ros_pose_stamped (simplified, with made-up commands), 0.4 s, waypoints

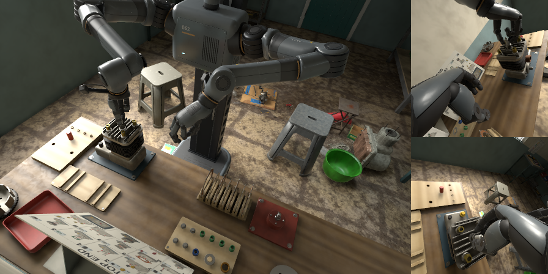R 537 -111 215, 21 17 -96, -74 -62 -27, 16, tips 17 31 123, 25 63 124, 6 62 124, -13 40 66. L 505 144 243, 0 0 -100, -83 56 0, 47, tips 17 -15 124, 26 -78 125, 6 -78 125, -13 -40 66. Base. Camera 1014 399 832, -65 -24 -72, -43 90 9
right_pose: {position: {x: 0.5371, y: -0.1107, z: 0.2147}, orientation: {x: -0.897, y: 0.420, z: -0.062, w: 0.123}}
right_gripper: {position: 0.0155}
right_thumb: {thumb_x: 0.0167, thumb_y: 0.0306, thumb_z: 0.1233}
right_index: {index_x: 0.0250, index_y: 0.0628, index_z: 0.1242}
right_middle: {middle_x: 0.0056, middle_y: 0.0624, middle_z: 0.1243}
right_ring: {ring_x: -0.0131, ring_y: 0.0400, ring_z: 0.0663}
left_pose: {position: {x: 0.5055, y: 0.1438, z: 0.2431}, orientation: {x: 0.466, y: -0.885, z: 0.000, w: 0.001}}
left_gripper: {position: 0.0472}
left_thumb: {thumb_x: 0.0165, thumb_y: -0.0147, thumb_z: 0.1236}
left_index: {index_x: 0.0264, index_y: -0.0785, index_z: 0.1249}
left_middle: {middle_x: 0.0056, middle_y: -0.0784, middle_z: 0.1248}
left_ring: {ring_x: -0.0131, ring_y: -0.0401, ring_z: 0.0662}
base: {forward: 0.0000, left: 0.0000, turn_left: 0.000}

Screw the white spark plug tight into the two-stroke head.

right_pose: {position: {x: 0.5352, y: -0.1094, z: 0.2144}, orientation: {x: -0.719, y: 0.680, z: -0.100, w: 0.102}}
right_gripper: {position: 0.0053}
right_thumb: {thumb_x: 0.0168, thumb_y: 0.0365, thumb_z: 0.1233}
right_index: {index_x: 0.0248, index_y: 0.0573, index_z: 0.1242}
right_middle: {middle_x: 0.0056, middle_y: 0.0562, middle_z: 0.1243}
right_ring: {ring_x: -0.0133, ring_y: 0.0400, ring_z: 0.0664}
left_pose: {position: {x: 0.5051, y: 0.1439, z: 0.2432}, orientation: {x: 0.466, y: -0.885, z: 0.000, w: 0.001}}
left_gripper: {position: 0.0474}
left_thumb: {thumb_x: 0.0164, thumb_y: -0.0149, thumb_z: 0.1236}
left_index: {index_x: 0.0263, index_y: -0.0792, index_z: 0.1250}
left_middle: {middle_x: 0.0056, middle_y: -0.0787, middle_z: 0.1248}
left_ring: {ring_x: -0.0134, ring_y: -0.0400, ring_z: 0.0655}
